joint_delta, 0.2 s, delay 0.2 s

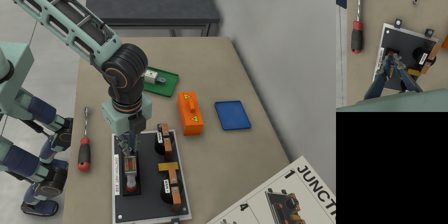R joints 37 32 12 88 -7 60 -152, 506 -256 74, 0 0 -100, 78 62 0, 11. Torso joints 297. Camera 555 -620 674, 7 63 -77, 100 0 9

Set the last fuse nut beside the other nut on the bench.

R501496501495503509501513
